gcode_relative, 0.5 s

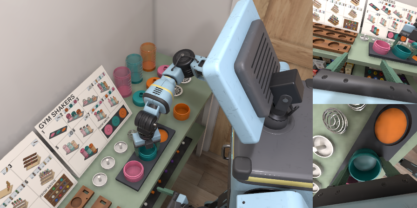R 407 -146 37, 0 0 -100, -87 -50 0, 83. L 329 89 60, 90 -29 -31, -31 -95 0, 96. Base. Camera 228 531 1106, 13 -66 -74, -98 -20 0

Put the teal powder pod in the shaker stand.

T1 G91 G1 X0.1 Y0.1 Z-0.8 A0.0 B0.0 C0.0 S101.5
